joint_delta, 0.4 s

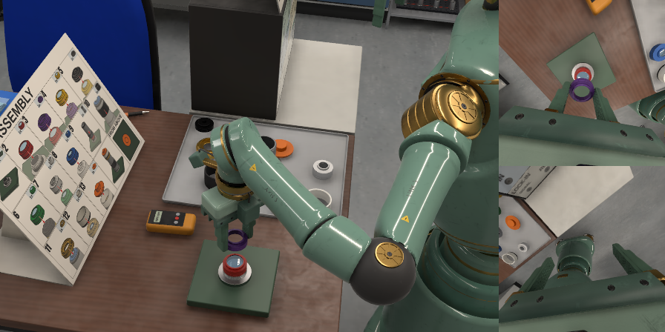R joints 127 44 -82 129 -105 121 -134, 380 -158 263, 0 0 -100, 0 -100 0, 110. L joints 136 105 -114 122 129 -123 41, 353 489 125, 0 0 -100, -35 -94 0, 43. Torso joints 191. Base. Camera -87 1172 1032, 39 -63 -67, -84 -54 3

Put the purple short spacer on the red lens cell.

R499500500500500500500500 L516510418498413578453494 B500500500
